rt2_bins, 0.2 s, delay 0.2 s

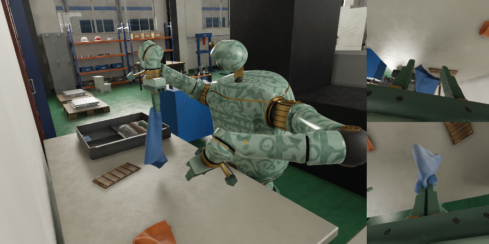R 471 -94 321, 0 0 -100, 0 -100 0, 3. L 469 165 147, 0 -67 -74, 100 0 0, 50. Base. Camera 849 753 570, -48 -82 -32, -85 52 -7

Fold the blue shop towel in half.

0 128 128 128 128 128 128 255 128 128 128 128 128 128 139 128 128 128
